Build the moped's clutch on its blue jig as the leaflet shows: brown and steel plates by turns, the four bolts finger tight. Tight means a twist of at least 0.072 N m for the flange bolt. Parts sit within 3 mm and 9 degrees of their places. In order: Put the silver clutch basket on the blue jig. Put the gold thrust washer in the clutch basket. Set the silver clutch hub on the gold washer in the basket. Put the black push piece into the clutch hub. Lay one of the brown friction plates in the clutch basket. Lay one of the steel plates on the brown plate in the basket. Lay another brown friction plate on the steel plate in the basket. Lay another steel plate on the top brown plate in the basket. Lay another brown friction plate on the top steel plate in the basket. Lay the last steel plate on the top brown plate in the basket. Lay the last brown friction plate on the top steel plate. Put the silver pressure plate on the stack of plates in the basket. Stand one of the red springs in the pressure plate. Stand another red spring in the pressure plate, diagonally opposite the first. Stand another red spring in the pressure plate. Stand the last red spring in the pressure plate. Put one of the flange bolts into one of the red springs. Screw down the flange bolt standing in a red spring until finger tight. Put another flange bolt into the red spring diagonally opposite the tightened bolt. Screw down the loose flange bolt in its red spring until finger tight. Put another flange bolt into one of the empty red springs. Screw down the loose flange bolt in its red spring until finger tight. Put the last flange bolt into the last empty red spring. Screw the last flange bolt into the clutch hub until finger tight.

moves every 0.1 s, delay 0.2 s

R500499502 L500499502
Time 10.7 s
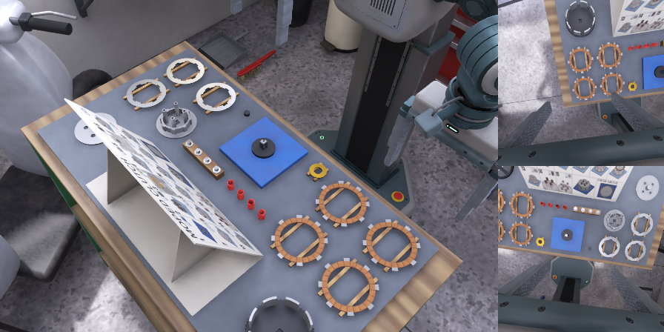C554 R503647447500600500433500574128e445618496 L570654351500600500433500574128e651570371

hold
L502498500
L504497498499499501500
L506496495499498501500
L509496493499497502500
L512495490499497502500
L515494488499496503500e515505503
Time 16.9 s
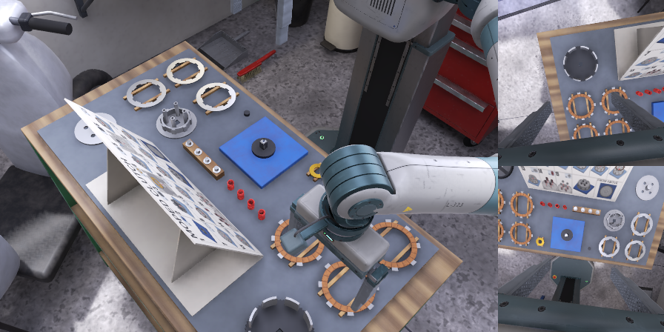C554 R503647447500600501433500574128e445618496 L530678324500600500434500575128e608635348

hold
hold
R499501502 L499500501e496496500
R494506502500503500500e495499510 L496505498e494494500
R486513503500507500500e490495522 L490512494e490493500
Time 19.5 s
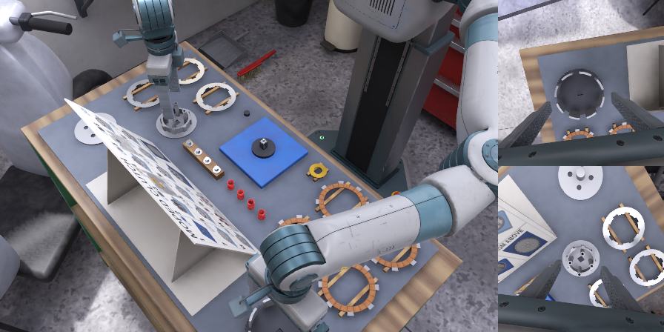C554 R450707449500600500505500600083e434639533 L513707314500600500434500575128e590643353

hold
R502498502
L501499500
hold
hold
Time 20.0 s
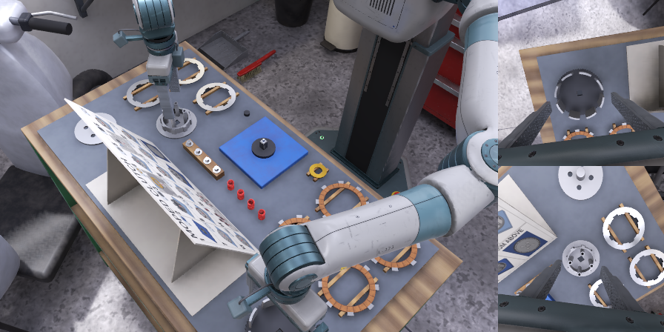C554 R450707449500600500505500600083e434639533 L513708314500600500434500575128e589643353

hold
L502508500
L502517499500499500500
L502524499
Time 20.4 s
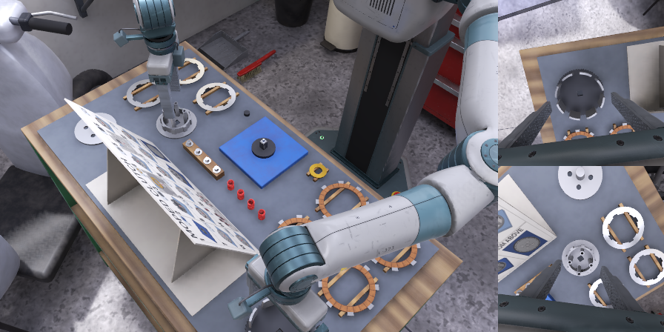C554 R450706449500600500505500600083e434639533 L513708314500600500434500575128e589643353

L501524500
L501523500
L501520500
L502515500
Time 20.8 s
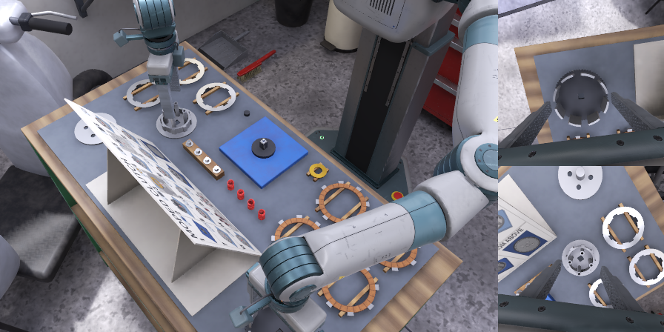C554 R450706449500600500505500600083e434639533 L513716313500600501433499574128e589647354

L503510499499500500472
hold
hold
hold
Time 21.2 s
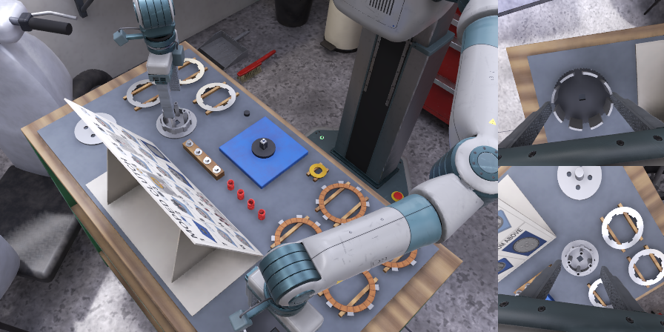C554 R450706450500600500505500600083e434639534 L512719314498600501434498575120e588649354

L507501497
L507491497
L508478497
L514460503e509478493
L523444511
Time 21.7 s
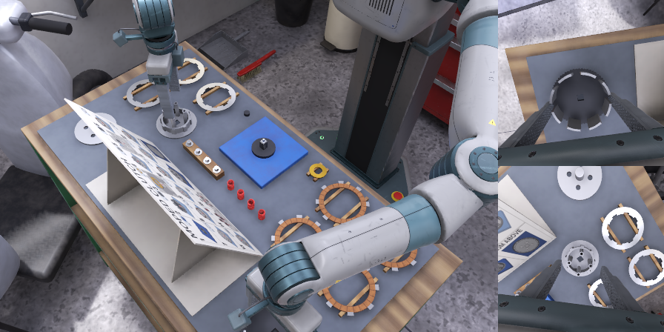C554 R450707449500600500505500600083e434639534 L511718314498600501434497575120e589649354

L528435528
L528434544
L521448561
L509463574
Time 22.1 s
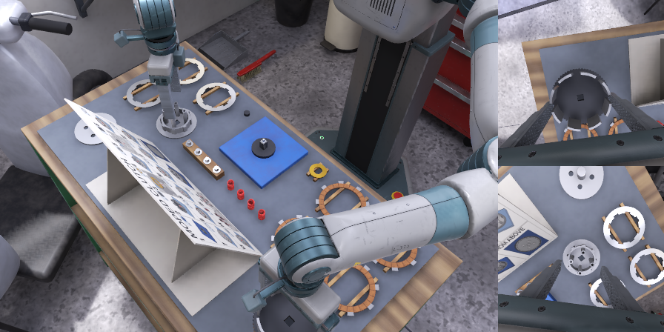C554 R451706449500600500505500600083e434639533 L520702320500600500433500574120e600641350

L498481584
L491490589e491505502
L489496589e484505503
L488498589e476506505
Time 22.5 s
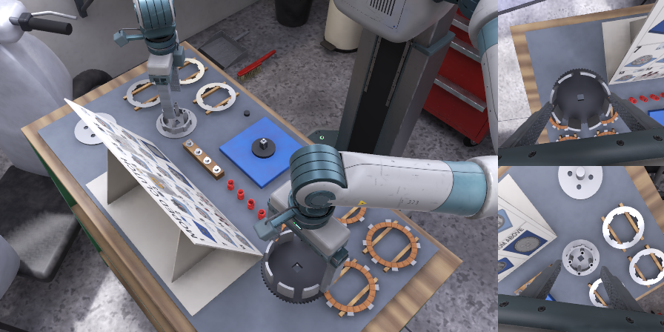C554 R450706449500600500505500600083e434639533 L521694344500600500433500574120e605641349

L488499590e472507506
L488498591e466506508
L488498590e461495509
L487499589e455494512
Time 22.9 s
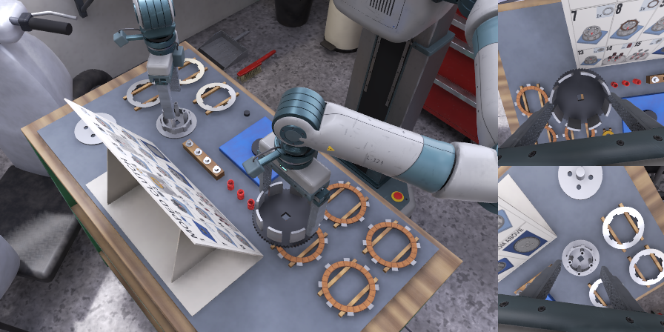C554 R450706449500600500505500600083e434639533 L516695372500600500433500574120e598643351

L486499587e449495516
L486499586e445499520
L487498583e445503523
L489499578e446505526
